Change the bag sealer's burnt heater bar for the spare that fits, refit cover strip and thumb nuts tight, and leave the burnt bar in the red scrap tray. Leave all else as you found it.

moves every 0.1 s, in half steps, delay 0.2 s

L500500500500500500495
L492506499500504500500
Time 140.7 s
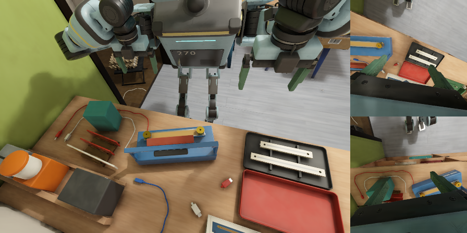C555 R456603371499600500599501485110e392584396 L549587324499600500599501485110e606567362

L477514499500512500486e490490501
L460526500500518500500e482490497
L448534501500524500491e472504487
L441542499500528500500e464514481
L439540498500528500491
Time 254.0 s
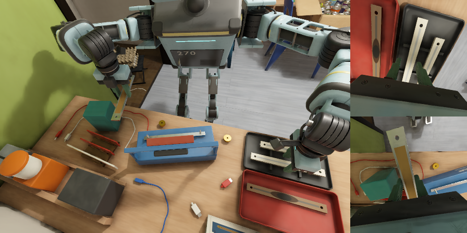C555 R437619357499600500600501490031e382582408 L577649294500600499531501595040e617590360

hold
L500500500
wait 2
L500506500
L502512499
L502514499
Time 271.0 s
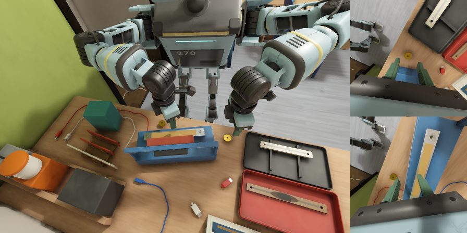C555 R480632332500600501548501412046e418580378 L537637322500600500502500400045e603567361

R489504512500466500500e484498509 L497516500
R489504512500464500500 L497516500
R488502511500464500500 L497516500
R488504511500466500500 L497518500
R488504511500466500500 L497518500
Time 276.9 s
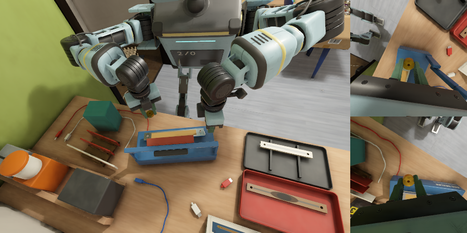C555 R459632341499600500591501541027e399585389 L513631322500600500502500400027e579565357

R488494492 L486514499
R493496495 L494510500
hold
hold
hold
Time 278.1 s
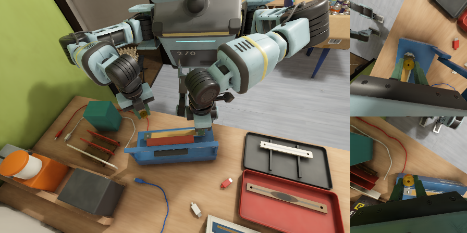C555 R455629339499600500591501541027e398585389 L507635322500600500502500400027e576567356

L500506500
L500504500
L500504500
L500504500
L502504499
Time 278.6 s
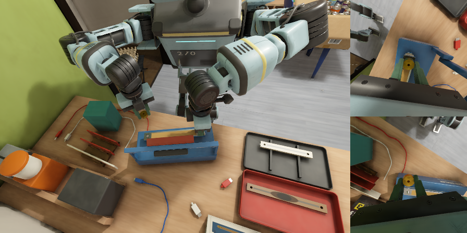C555 R455629339499600500591501541027e398585389 L507636322500600500502500400027e575568356

hold
hold
L500502500500518500500
L500502500500538500500
L500502500500556500500
L500502500500572500500
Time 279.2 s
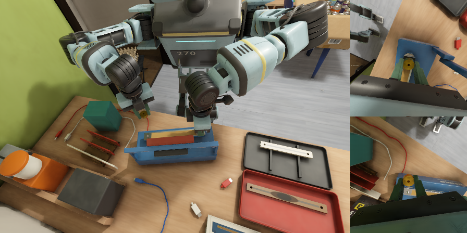C555 R455629339499600499591501541027e398585389 L507636322500600500493500400027e576569356

L500502500500578500500
L500502500500580500500
L500502500500580500500e505510496
L500502500500580500500
L500502500500580500500
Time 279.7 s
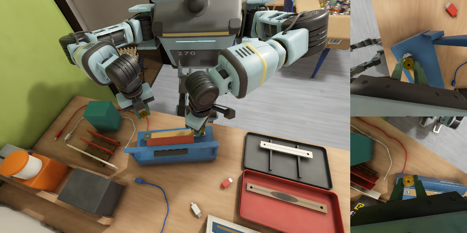C555 R455629339499600500591501541027e398585389 L507636322500600501431500428027e577572354

L499502498500580500500
L499502498500580500500
L499502498500580500500
R500500500 L500502500500580500500
L500502500500580500500
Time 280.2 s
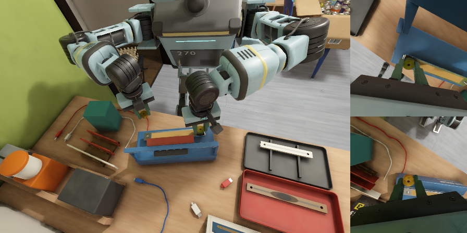C555 R455629339499600500591501541027e398584389 L507636322501600500400501496027e578576352

L500502500500580500500e500508497
L497502500500580500500
L497502500500580500500
L498502501500580500500
L498502501500580500500
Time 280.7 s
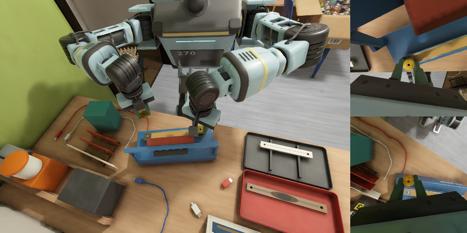C555 R455629339499600500591501541027e398585389 L507637323501600500430501572027e579579352

L498502501500580500500
L498502501500580500500e502506499
L498502501500580500500
L498502501500580500500
L498502501500580500500
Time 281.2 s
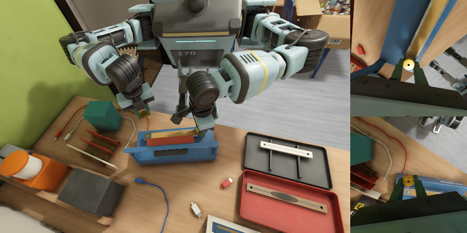C555 R455629339499600499591501541027e398584390 L508637323500600499492501600027e579582351

L498502501500580500500
L498502501500580500500
L498502501500580500500e503504500
L500502500500580500500
L500502500500580500500
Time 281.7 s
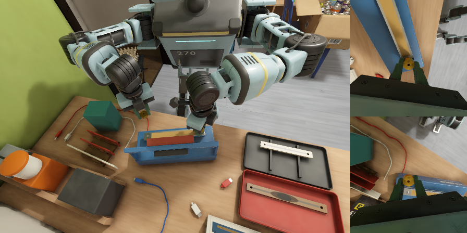C555 R455629339499600500591501541027e398585390 L508637323500600499563501578027e580585350

L498502501500580500500
L498502501500580500500
L500502500500580500500
L500502500500580500500
L500502500500580500500e500500500
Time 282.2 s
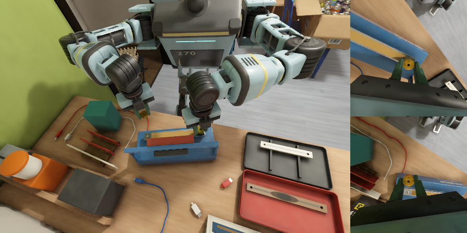C555 R455629339499600500591501541027e398585390 L508637322499600500600501505027e580587350

L500502500500580500500
L500500500500576500500
L500500500500562500500
L501500502500546500500
L501500502500524500500
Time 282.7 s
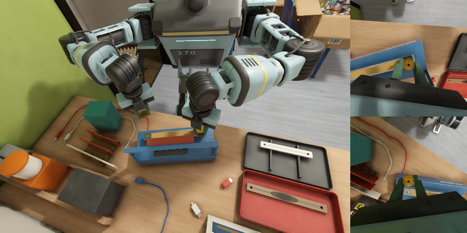C555 R455630339499600500591501541027e398584390 L508637322499600500579501439027e579588350

hold
hold
L500502500500500500515
L500502500500500500513
L500500500
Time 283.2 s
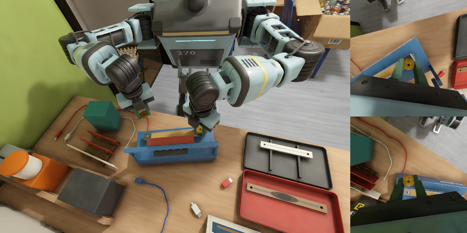C555 R455629339499600500591501541027e398584390 L508637322499600500572501431027e579589349

hold
L500498500500496500500
L500500500500478500500
L500500500500454500500
L500500500500428500500
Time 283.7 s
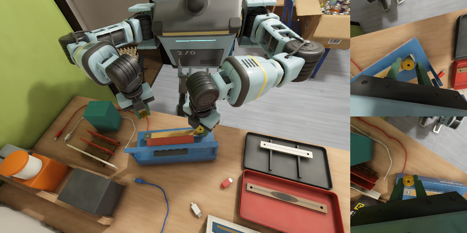C555 R455629339499600500591501541027e398584390 L508637322499600500577501436040e579588349

L500500500500408500500
L500500500500400500500e500486503
L500500500500398500500
L500500500500396500500
L498498501500396500500
